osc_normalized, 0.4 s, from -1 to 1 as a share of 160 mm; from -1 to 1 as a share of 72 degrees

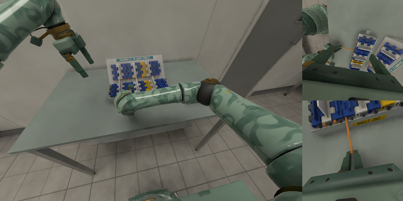R 540 24 903, 57 2 -82, 2 -100 -1, 10. L 617 175 1128, 0 -21 -98, 100 0 0, 110. Base. Head -11 46. Camera 158 -16 1343, 68 -14 -72, -20 -98 0

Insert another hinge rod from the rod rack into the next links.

[0.180, -0.001, 0.000, 0.000, 0.000, 0.000, 0.99, 0.000, 0.000, 0.000, 0.000, 0.000, 0.000, -1.00, 0.000, 0.000, 0.000, 0.000, 0.000]
